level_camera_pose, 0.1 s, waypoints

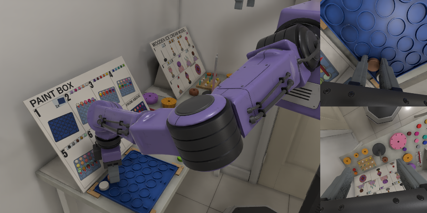R 335 120 1011, 0 100 0, -69 0 -73, 94. L -142 534 513, 0 100 0, 28 0 -96, 27. Base. Camera 1335, 0 50 87, 100 0 0
R584530503500600500431500427094 L464633378500600500528500404027 B500500500

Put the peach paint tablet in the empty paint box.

L464634378500600500528500404042 B501500500
